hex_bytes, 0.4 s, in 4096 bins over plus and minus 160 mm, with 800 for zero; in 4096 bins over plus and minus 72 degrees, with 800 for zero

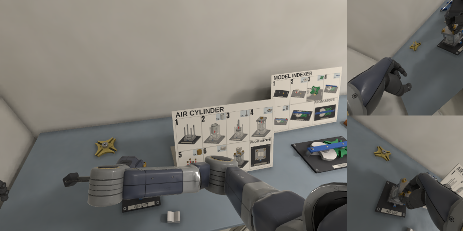R -149 541 278, -1 100 1, 1 -1 100, 0, tips 18 37 124, 16 58 125, 6 45 62, -10 43 56, -22 42 51. L -428 440 161, 0 100 0, -4 1 -100, 12, tips 15 -28 124, 15 -66 125, 7 -44 74, -10 -40 66, -21 -39 60. Base. Head -18 42. Camera 672, 0 67 74, 100 0 0

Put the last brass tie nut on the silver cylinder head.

80780E7FE8088014BEF3C7DE68D8987BC96E8A08008008008008008008008008007FC803801800800800E27800800800800800800800800800800800800800800800800800800800800
